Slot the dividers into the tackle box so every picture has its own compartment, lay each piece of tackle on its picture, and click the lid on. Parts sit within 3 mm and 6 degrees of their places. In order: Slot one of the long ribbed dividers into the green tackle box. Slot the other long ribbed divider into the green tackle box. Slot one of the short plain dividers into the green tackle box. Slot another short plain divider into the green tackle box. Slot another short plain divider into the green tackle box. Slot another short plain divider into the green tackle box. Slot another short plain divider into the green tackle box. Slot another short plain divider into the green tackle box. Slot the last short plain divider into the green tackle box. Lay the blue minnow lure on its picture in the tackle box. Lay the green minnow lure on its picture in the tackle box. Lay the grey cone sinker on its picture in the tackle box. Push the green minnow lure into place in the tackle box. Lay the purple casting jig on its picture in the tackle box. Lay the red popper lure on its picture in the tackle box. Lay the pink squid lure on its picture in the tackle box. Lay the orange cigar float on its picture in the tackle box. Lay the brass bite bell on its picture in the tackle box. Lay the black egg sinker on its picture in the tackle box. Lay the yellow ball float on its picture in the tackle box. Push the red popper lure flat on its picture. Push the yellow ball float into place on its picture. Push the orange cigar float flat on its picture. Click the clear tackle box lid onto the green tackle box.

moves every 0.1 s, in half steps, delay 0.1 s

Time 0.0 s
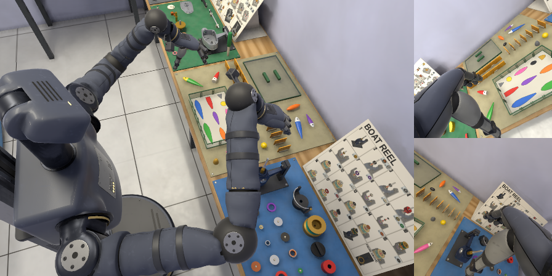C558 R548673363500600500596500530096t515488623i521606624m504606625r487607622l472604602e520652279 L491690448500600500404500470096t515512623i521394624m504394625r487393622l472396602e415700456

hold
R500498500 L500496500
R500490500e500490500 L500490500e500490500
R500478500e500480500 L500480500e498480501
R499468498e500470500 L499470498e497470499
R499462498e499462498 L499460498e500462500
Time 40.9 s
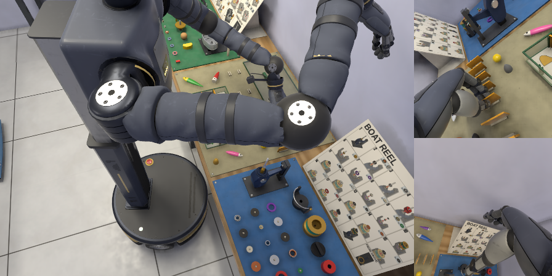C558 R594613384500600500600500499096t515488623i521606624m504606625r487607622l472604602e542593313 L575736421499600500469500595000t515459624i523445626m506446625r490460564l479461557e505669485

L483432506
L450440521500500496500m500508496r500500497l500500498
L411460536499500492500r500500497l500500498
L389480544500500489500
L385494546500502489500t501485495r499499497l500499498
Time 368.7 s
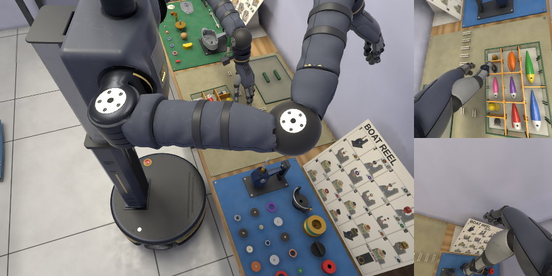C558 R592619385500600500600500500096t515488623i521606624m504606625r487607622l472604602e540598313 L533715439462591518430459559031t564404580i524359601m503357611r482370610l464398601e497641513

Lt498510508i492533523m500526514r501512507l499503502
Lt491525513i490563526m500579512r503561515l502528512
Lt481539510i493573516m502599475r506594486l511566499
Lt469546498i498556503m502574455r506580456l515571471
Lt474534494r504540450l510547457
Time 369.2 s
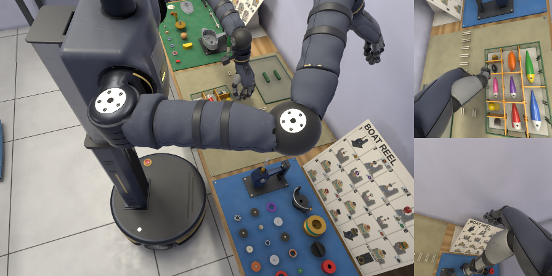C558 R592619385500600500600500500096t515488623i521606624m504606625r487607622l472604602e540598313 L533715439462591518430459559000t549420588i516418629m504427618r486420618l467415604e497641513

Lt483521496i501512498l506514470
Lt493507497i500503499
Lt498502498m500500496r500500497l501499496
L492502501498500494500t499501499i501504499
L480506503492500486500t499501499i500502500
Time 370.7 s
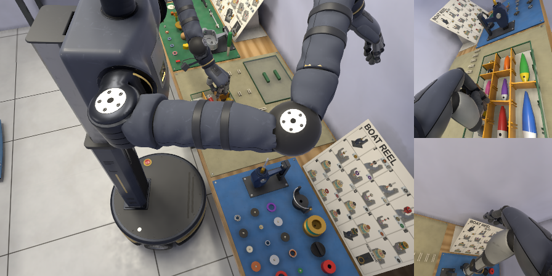C558 R592619385500600500600500500096t515488623i521606624m504606625r487607622l472604602e540598313 L518729441512599488423517562000t521456580i518454624m506457575r490460567l478461560e465640522

L485520501490500485500
L492510501
hold
hold
hold
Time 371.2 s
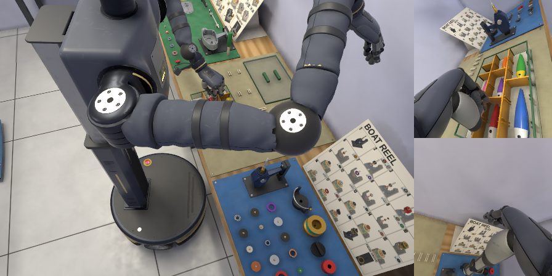C558 R592619385500600500600500500096t515488623i521606624m504606625r487607622l472604602e540598313 L516733441521596482425527561000t521456580i518452625m506457575r490460567l478461560e460643521

L500524500501498497500
L498546501
L498542501
L500526500
L500514500
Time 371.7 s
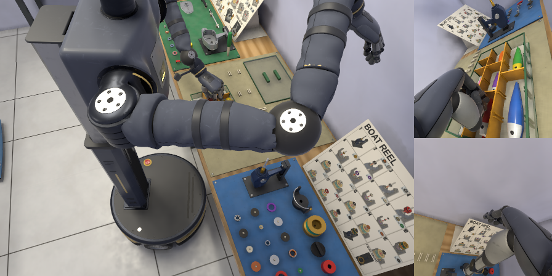C558 R592619385500600500600500500096t515488623i521606624m504606625r487607622l472604602e540598313 L516741442522596483425528560000t521456580i518452625m506457575r490460567l478461560e457650518

L500508500
L499502503
L498500505
L497500508i499500500
hold
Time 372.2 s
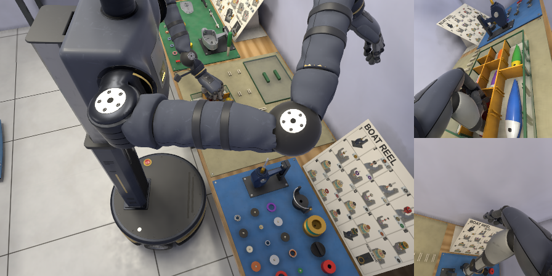C558 R592619385500600500600500500096t515488623i521606624m504606625r487607622l472604602e540598313 L516741442522596483425528560000t521456580i517452625m506457575r490460567l478461560e456650518

L499502503
L499500503
L498498501
L500494500
L500486500i500501500
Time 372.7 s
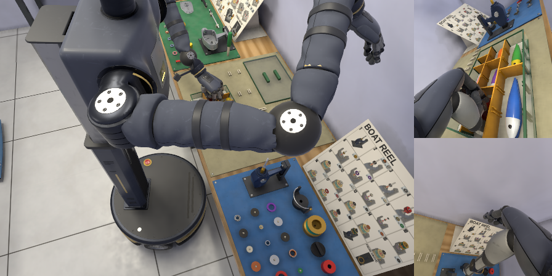C558 R592619385500600500600500500096t515488623i521606624m504606625r487607622l472604602e540598313 L515741443522596483425528560000t521456580i517452625m506457575r490460567l478461560e456650518

L500476500
L499464498
L503458501501500502500
L507466508506500511500
L512476515512502519500
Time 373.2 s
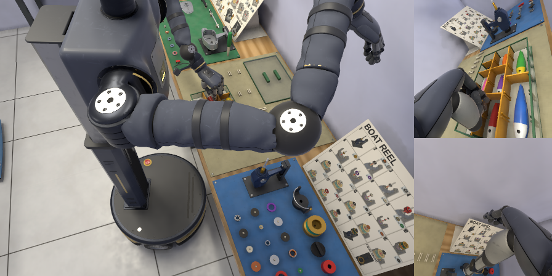C558 R592619385500600500600500500096t515488623i521606624m504606625r487607622l472604602e540598313 L516733444519597485424524561000t521456580i517453624m506457575r490460567l478461560e460642522

L514482520513502523500
L515486522514500525500
L514490525514500527500
L514492525514500527500
L514494527514500527500
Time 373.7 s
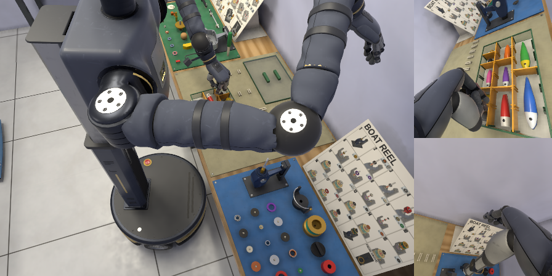C558 R592619385500600500600500500096t515488623i521606624m504606625r487607622l472604602e540598313 L519730450499600496422501563000t521456580i517453624m506457575r490460567l478461560e469635523

L515496528515502528500
L518498532519502533500
L518498530519502533500
L513500523514500525500
L508500514508500516500
